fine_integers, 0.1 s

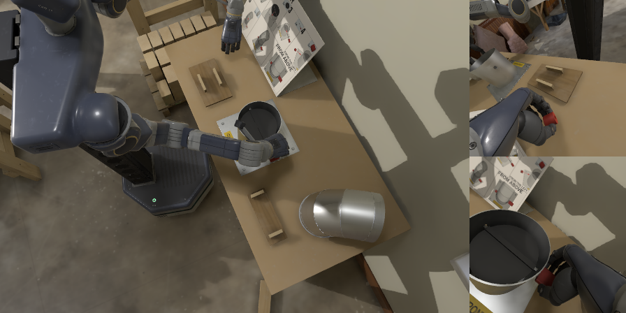R 505 -211 895, -5 7 -100, 93 37 -2, 30, tips 15 23 124, 22 70 125, 4 68 125, -13 65 121, -27 66 109. L 427 286 838, -9 13 -99, 32 94 9, 18, tips 15 -31 124, 21 -64 126, 5 -65 125, -12 -57 122, -28 -59 109. Base. Camera 337 -552 1967, 3 30 -95, 98 -18 -2
50545,-21092,89493,-17241,-25342,-428,3042,1494,2347,12409,2158,6985,12535,392,6793,12533,-1305,6547,12109,-2736,6563,10941,42740,28622,83780,-4856,-29905,-1712,1839,1489,-3137,12374,2055,-6406,12591,451,-6545,12544,-1244,-5729,12204,-2778,-5917,10911,0,0,0

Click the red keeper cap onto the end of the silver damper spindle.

50488,-21040,89542,-17225,-25339,-417,1588,1761,5231,11419,2143,5284,12035,420,5972,12227,-1266,6112,11981,-2727,6549,10938,43146,26709,84017,-3224,-30742,-2794,375,1865,-5879,11211,2037,-4384,11877,481,-5531,12146,-1245,-5722,12205,-2772,-5913,10913,14,18,0
